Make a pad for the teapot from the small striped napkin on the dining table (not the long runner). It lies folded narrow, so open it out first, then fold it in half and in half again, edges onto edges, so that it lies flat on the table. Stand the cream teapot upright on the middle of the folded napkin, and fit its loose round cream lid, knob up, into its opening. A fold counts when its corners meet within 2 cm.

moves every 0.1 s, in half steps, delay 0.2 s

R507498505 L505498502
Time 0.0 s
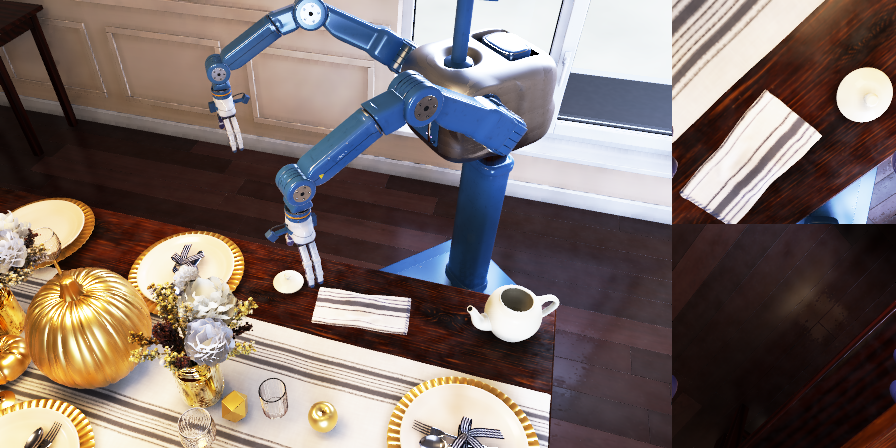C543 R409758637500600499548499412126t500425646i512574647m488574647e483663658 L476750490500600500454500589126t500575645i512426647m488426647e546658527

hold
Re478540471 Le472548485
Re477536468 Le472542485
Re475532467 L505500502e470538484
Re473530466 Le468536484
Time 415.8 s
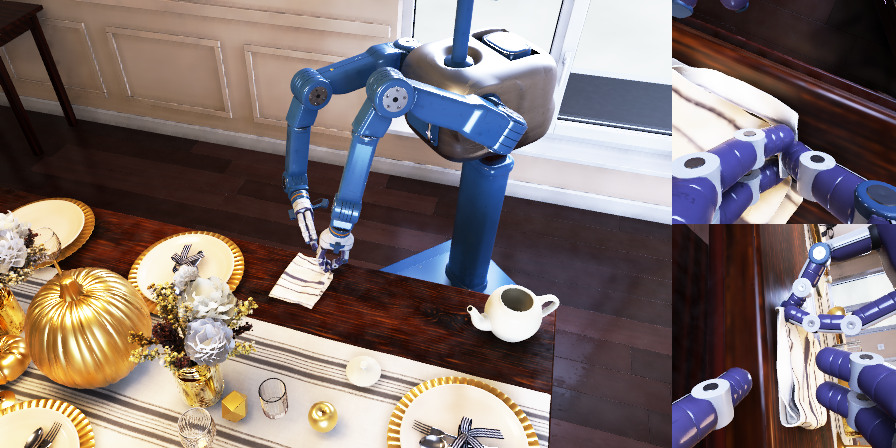C543 R477798553526525407486405471038t500472645i512527646m488527646e483704619 L489798530478597505597522501000t500506646i512499646m488496648e534666548

Li500512493
Lt500477485
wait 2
L514504508
L514506508
hold
L513506510
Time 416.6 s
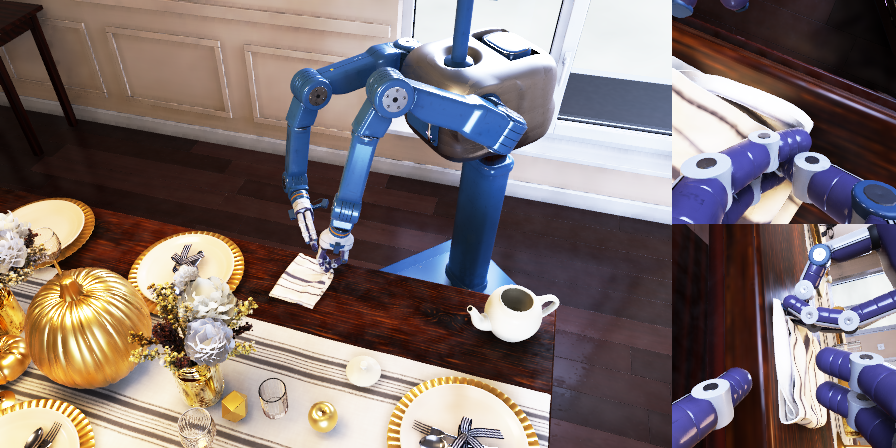C543 R477798553526525407486405471038t500472645i512527646m488527646e483704619 L489798530478597505597522501000t500502644i512507643m488496648e534667548

hold
hold
L512502507
L512498507
L514496508
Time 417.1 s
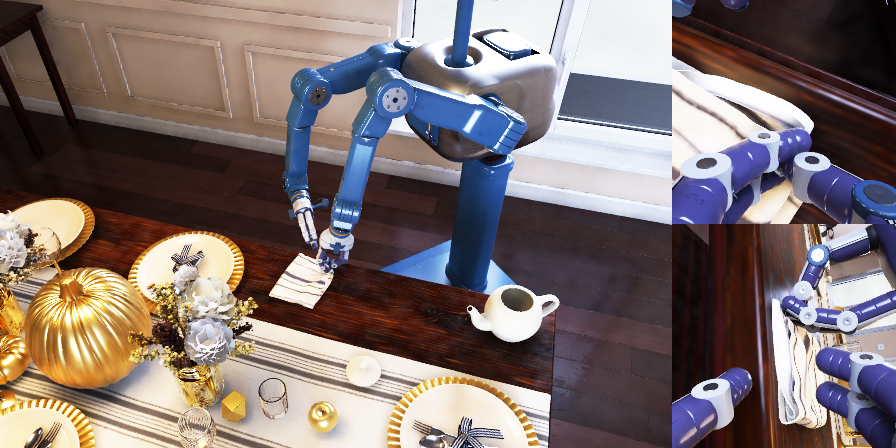C543 R477798553526525407486405471038t500472645i512527646m488527646e483704619 L489798530478597505597522501000t500502644i512507643m488496648e534667548

L513494510
hold
hold
L512500507
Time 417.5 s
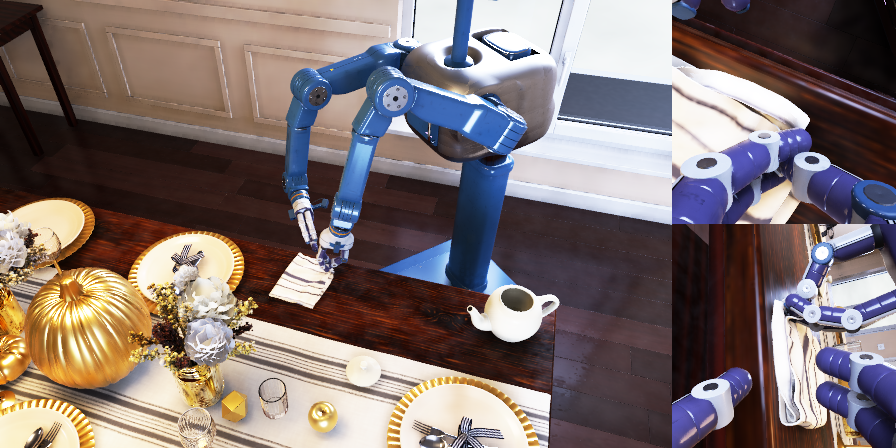C543 R477798553526525407486405471038t500472645i512527646m488527646e483704619 L489797530478597505597522501000t500502644i512507643m488496648e534666548

hold
Lm500524487
L511498509t500488492i500501498m500514492
L511494509t500508499i500483503m500494498
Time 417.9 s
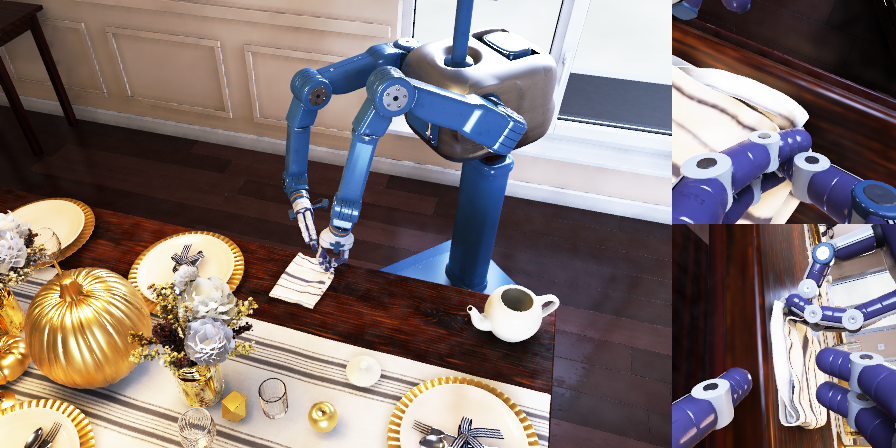C543 R477798553526525407486405471038t500472645i512527646m488527646e483704619 L489797530478597505597522501000t500502644i512507643m488496648e534666548

L512490507t500522501i500469504m500483499
L512486507t500523502i500471504m500480499
L511482509503498499500t500526504m500480500
L513478510503498497500t500511501i500486502m500490500
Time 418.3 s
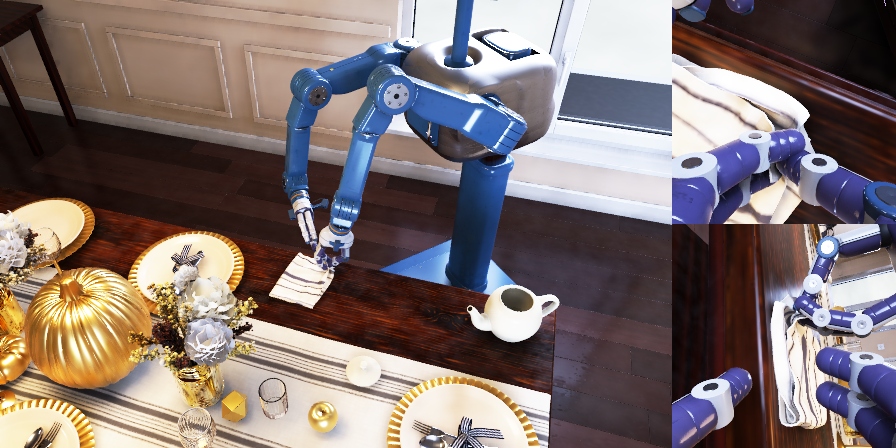C543 R477798553526525407486405471038t500472645i512527646m488527646e483704619 L489795530478597505597522501021t500520645i512484646m488481646e535664549

L520474509506494496500m500496500
L527474508510490491500t500499500i500497500m500501500
L531474509512488488500m500501500
L531478509510488487500
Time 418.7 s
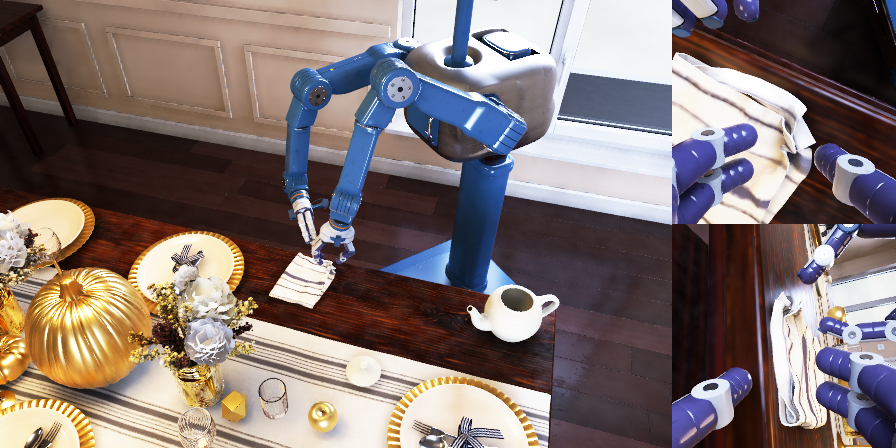C543 R477798553526525407486405471038t500472645i512527646m488527646e483704619 L492789530482598509598517508035t500527646i512475647m488474646e537660549

L520486509509492491500
L510494507
hold
hold
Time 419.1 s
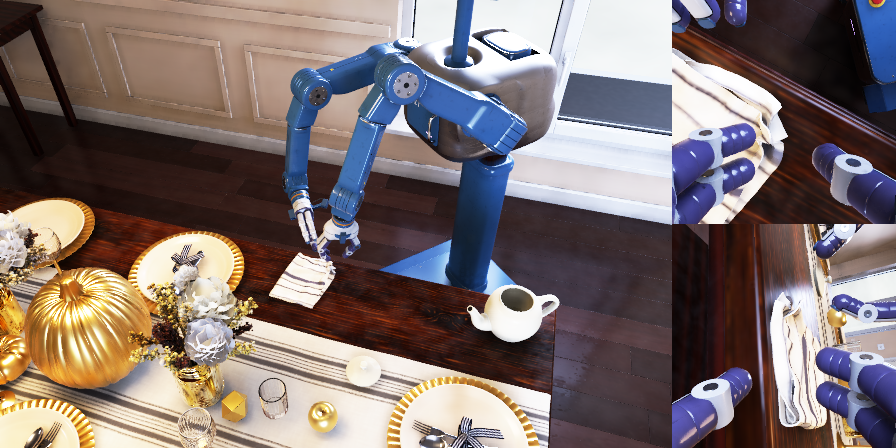C543 R477798553526525407486405471038t500472645i512527646m488527646e483704619 L495787531487598513598511514034t500526646i512475647m488475646e539657547

L490504507496504505500t500505500i500495500m500495500
L475510507491510511500
L467512505490512513500
L468512503493510512500
